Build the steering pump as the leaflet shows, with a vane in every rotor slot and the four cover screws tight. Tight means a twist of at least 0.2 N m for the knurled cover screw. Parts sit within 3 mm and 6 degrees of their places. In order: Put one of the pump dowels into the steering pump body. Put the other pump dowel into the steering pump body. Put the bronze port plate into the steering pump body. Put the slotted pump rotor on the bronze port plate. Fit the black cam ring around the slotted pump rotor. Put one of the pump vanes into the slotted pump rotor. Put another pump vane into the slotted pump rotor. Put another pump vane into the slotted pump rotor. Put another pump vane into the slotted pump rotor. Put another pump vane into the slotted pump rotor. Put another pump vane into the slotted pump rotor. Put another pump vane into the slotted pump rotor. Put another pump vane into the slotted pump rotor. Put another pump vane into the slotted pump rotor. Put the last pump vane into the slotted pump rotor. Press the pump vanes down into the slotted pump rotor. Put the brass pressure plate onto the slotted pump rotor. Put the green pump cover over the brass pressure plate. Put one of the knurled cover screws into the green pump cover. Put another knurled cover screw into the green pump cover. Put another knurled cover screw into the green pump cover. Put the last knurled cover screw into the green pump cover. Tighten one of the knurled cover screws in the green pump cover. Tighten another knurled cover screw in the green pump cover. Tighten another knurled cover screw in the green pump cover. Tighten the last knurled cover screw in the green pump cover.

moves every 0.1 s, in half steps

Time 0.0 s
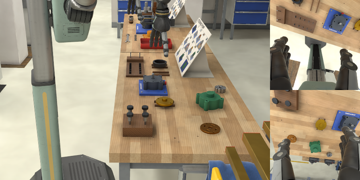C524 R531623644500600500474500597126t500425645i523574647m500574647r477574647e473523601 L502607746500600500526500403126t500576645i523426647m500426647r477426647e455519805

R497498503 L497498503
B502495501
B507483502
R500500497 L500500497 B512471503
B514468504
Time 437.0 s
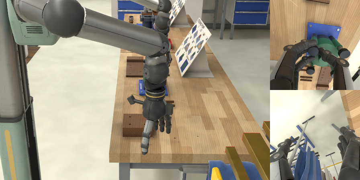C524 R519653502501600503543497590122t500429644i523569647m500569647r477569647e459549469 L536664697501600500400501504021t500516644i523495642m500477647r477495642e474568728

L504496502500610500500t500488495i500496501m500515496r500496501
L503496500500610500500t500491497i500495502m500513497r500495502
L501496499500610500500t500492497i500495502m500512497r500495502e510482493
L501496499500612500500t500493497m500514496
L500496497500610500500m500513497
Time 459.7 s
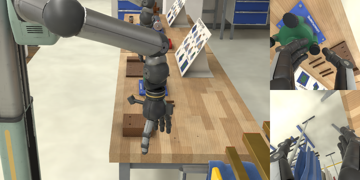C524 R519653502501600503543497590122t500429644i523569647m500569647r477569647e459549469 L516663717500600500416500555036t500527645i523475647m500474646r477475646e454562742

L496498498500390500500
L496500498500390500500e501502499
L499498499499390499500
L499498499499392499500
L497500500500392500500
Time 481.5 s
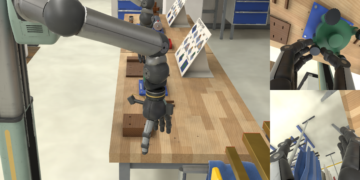C524 R519653502501600503543497590122t500429644i523569647m500569647r477569647e459548470 L516664717500600500544500410027t500522646i523486645m500478647r477487645e456556741

L500498500500390500500t500507499i500490501m500494500r500489501e504506499
L499498501500390500500i500490501m500496499r500489501
L499498501500392500500t500503500m500499500
L497498500500390500500m500501500
L497498500500390500500t500499500e506504497
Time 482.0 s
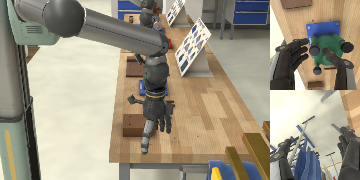C524 R519653502501600503543497590122t500429644i523569647m500569647r477569647e459549469 L516664717500600500600500493037t500528645i523476646m500473647r477476646e455558742

L497500500500392500500
L497500500500392500500r500499500
L497498500500390500500
L497498500500392500500
L497498500500392500500e501502499
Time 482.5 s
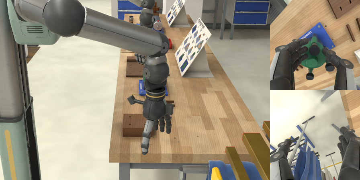C524 R519653502501600503543497590122t500429644i523569647m500569647r477569647e459548470 L516664717500600500557500582036t500527645i523475646m500474647r477475646e454560742

L496498501500392500500
L497498500500390500500
L497500500500390500500
L499498499500390500500
L497498500500392500500e501504499
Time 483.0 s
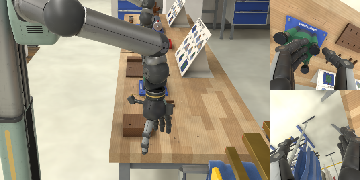C524 R519653502501600503543497590122t500429644i523569647m500569647r477569647e459548469 L516664717500600500458500591036t500527645i523475646m500474647r477475646e454562742

L494498500500392500500
L496498498499390499500
L497500497499392499500e500502500
L499500499500390500500
L500498500500390500500
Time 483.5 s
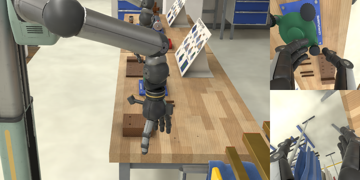C524 R519653502501600503543497590122t500429644i523569647m500569647r477569647e459549469 L516664717500600500400500510036t500527645i523475646m500474647r477475646e453563742

L497498500500392500500
L497498500500390500500
L497498500500390500500
L497498500500416500500e506498497
L497500500500460500500
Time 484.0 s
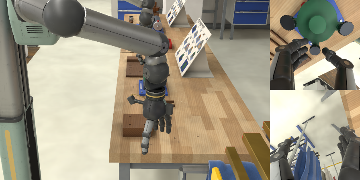C524 R519653502501600503543497590122t500429644i523569647m500569647r477569647e459549469 L515664717500600500435500424036t500527645i523475646m500474647r477475646e453565742

hold
hold
hold
Lt500497500i500503500m500504500r500503500
Lt500493500i500504500m500505500r500506500
Lt500495500i500504500m500505500r500504500
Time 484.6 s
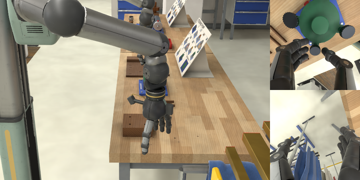C524 R519653502501600503543497590122t500429644i523569647m500569647r477569647e459549469 L516664717500600500439500421031t500525645i523477646m500477647r477477646e453564742

Lt500495500i500504500m500505500r500504500
Lt500495500i500504500m500505500r500504500
Lt500501500i500504500m500501500r500504500
L497498500500524500500t500494499i500502500m500504499r500502500
L497498500500568500500t500482492i500507497m500511496r500507497
